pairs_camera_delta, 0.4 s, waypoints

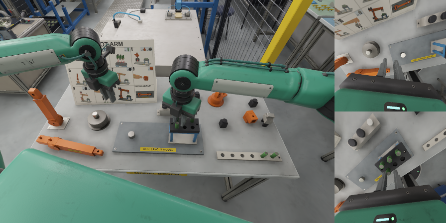R 43 33 560, 0 62 78, 86 40 -32, 20. L -216 -52 587, 1 61 79, 89 36 -28, 20. Base. Head 17 52. Camera 624, 0 -61 -79

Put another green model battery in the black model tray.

R: position x=+144 y=+35 z=-27 rotation rx=+0.2 ry=-6.3 rz=-8.7 grip=+7 | L: position x=+1 y=+0 z=+0 | base forward=+0 left=+0 turn_left=+0.0 | head pan=-0.1 tilt=+0.0
